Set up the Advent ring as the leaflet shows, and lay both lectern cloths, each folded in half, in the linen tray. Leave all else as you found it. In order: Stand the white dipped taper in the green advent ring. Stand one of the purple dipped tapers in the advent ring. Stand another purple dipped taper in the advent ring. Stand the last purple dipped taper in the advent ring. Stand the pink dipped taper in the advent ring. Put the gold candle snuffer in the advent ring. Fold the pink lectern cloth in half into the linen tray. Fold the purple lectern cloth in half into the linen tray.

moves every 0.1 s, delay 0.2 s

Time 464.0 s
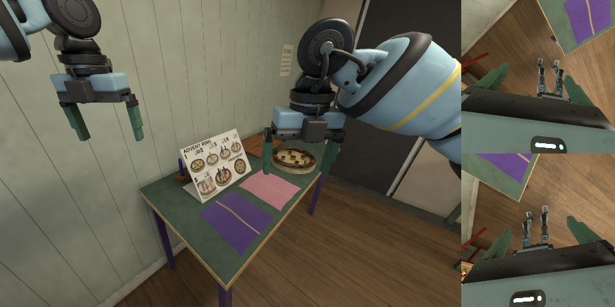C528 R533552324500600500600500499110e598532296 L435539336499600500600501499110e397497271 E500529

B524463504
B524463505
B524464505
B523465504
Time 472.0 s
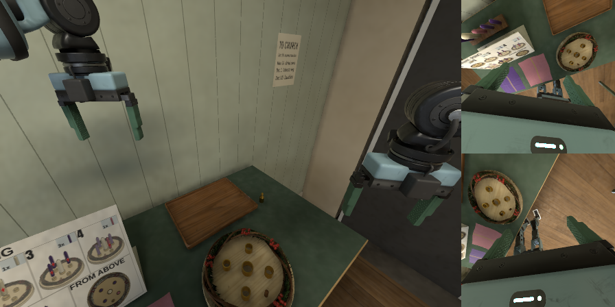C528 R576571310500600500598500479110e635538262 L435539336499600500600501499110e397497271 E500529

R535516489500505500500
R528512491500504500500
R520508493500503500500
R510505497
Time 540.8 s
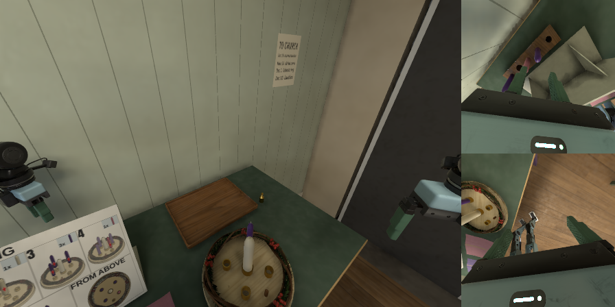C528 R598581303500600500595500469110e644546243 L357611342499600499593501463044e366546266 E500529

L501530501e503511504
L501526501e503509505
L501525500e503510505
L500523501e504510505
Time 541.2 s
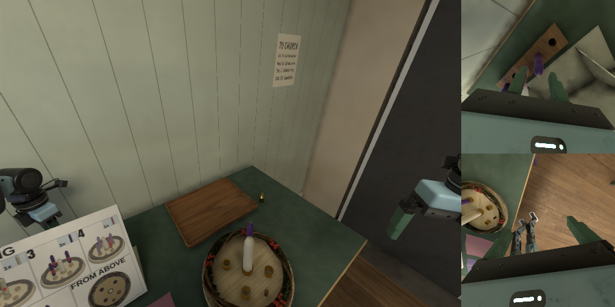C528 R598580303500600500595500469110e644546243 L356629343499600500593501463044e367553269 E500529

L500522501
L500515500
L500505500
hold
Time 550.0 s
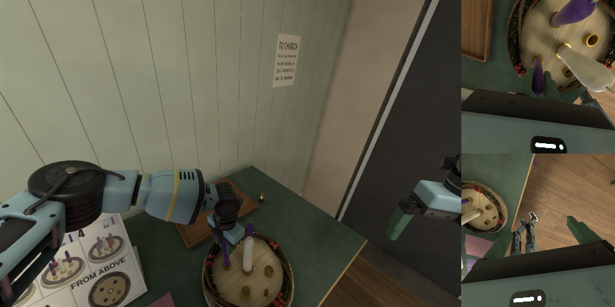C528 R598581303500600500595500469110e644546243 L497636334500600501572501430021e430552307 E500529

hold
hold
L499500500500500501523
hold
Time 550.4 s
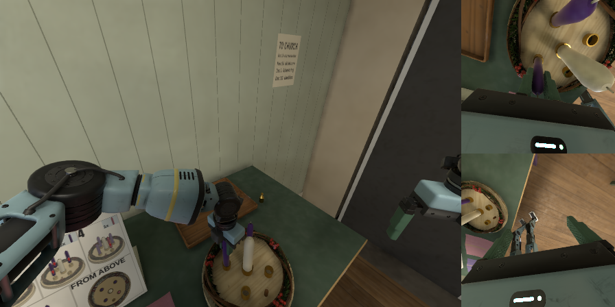C528 R598581303500600500595500469110e644546243 L497636334500600501572501430021e430553307 E500529

hold
hold
hold
hold
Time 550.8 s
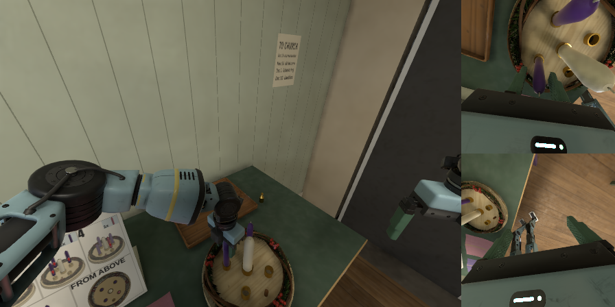C528 R598581303500600500595500469110e644546243 L497636334499600501572501430044e431552307 E500529

hold
L500478500
L500456500
L499448500499500499500
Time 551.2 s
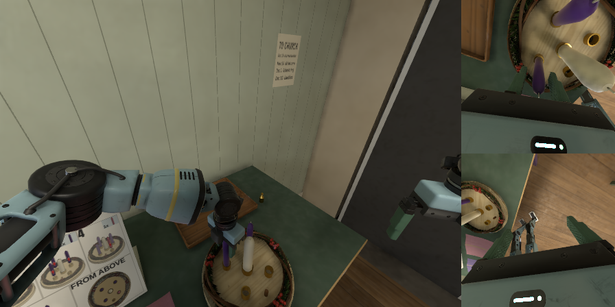C528 R598581303500600500595500469110e644546243 L497635334499600501572501430044e431552307 E500529

L496454498
L484462498500499500500
L470472496500498500500
L459480495499497500500e462485488
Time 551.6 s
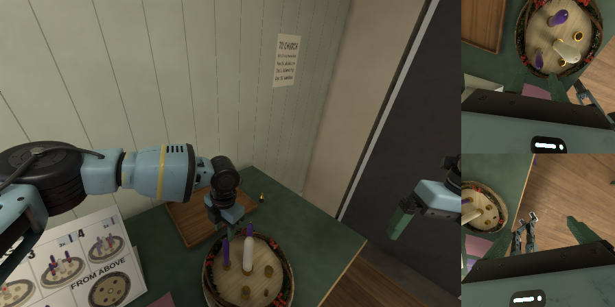C528 R598581303500600500595500469110e644546243 L495614334500600500572500430044e426542306 E500529

L453484495499496500500e459486485
L452485495500496500500
L451486494500497501500
L452484494500497501500
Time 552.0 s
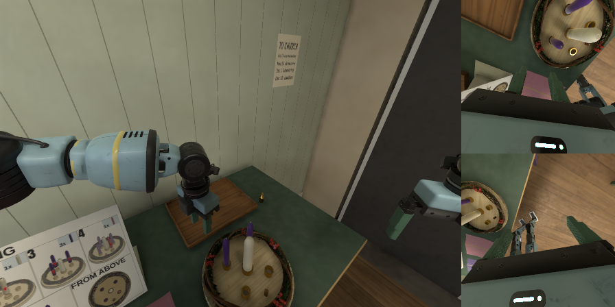C528 R598581303500600500595500469110e644546243 L477605332500600500575500434044e410535301 E500529

L452485494499496500500
L453486494499496500500e465495474
L452485495500497501500e467495472
L452485494500497501500e468498471
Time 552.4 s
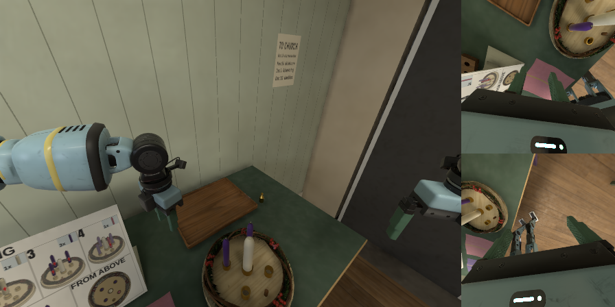C528 R598581303500600500595500469110e644546243 L455598329500600500579500438044e392534291 E500529

L452486494499496500500e470501470
L451485494499496500500e472503470
L451484494500497500500e475503469
L452489493500497501500e477506470
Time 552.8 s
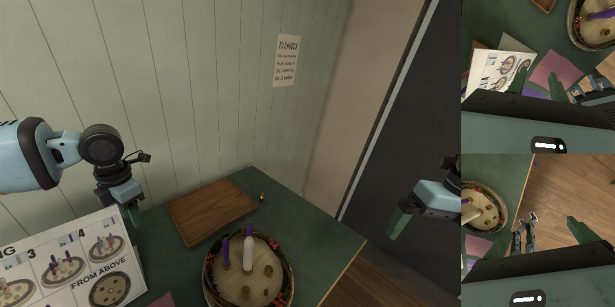C528 R598581303500600500595500469110e644546243 L434592327500600500582500443044e377533278 E500529

L451489494500496501500e480506470
L450497493499496501500e482510472
L451499494500497500500e483510472
L451501493500497500500e486511474
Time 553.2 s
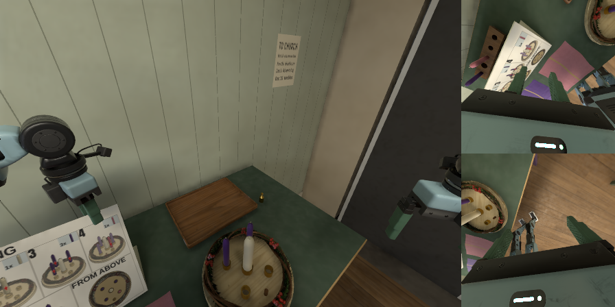C528 R598581304500600500595500469110e644546244 L412587324500600500585500447044e366536265 E500529

L451500493500497501500
L450498493500497501500
L449503493499496501500
L450500495500496500500
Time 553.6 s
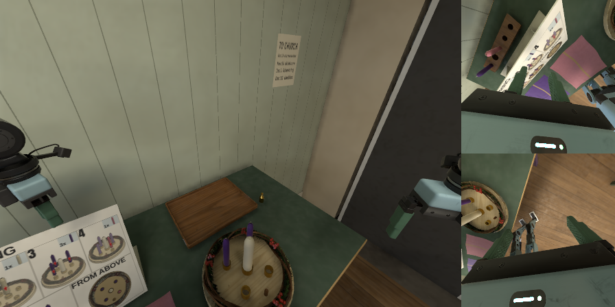C528 R598581303500600500595500469110e644546243 L390586321500600500587500451044e360540252 E500529

L450500495500497500500
L450500494500497501500
L449500493500496501500
L450500493500496501500
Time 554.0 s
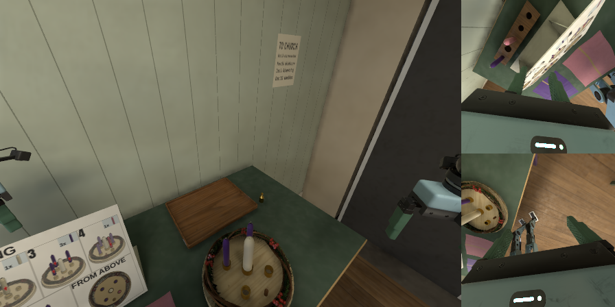C528 R598581303500600500595500469110e644546243 L367587319500600500590499456044e357545244 E500529

L450500493500497501500
L450500494500497501500
L451503495500497500500
L455511498500497500500e502496507
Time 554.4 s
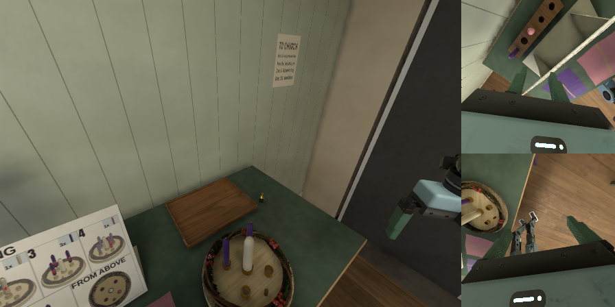C528 R598581303500600500595500469110e644546243 L345587315500600499592500461044e356547241 E500529

L461521501e503497510
L468531505e504501513
L476540507e504505515
L485546506e503508512
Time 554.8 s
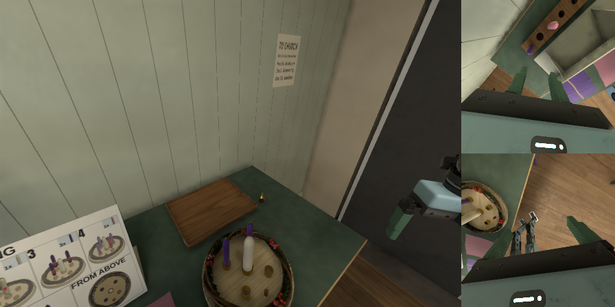C528 R598581303500600500595500469110e644546243 L326593314501600499593499464044e357546244 E500529

L492550503501500501500e502511508
L498550502
L501550501
L502542500
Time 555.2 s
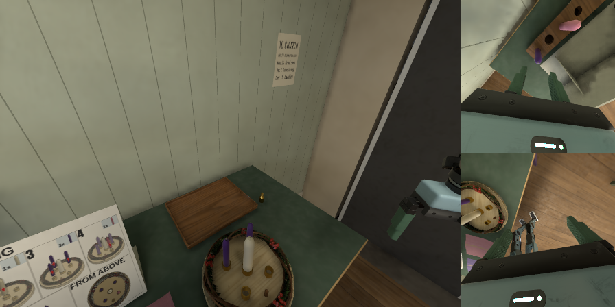C528 R598580303500600501595500469110e644546243 L320614316500600500593500464044e358549250 E500529

L501529501
L500525500
L501525500
L501524501
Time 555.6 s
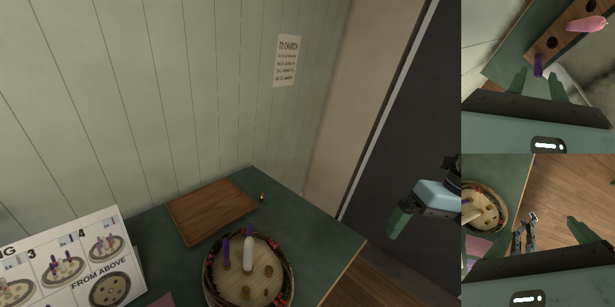C528 R598581303500600500595500469110e644546243 L320631316500600500593500464044e359554253 E500529

L500522500
L500514500
hold
hold
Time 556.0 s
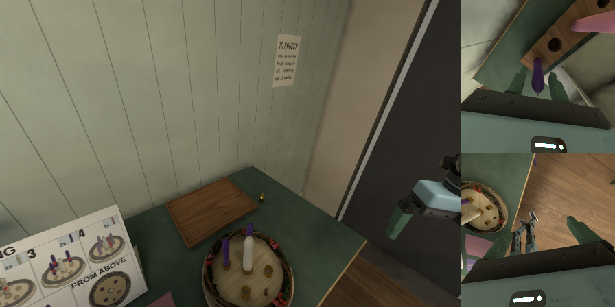C528 R598581303500600500595500469110e644546243 L320641316500600500593500464044e360558256 E500529

hold
L500500500500500500460
L500500500500500500460
L500500500500500500461
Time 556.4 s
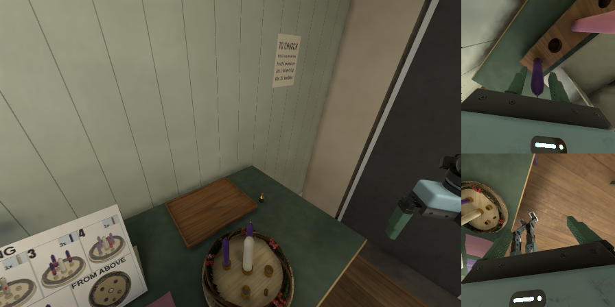C528 R598581303500600500595500469110e644546243 L320641317500600500593500464044e361559257 E500529

hold
hold
hold
L500491500
L500483500
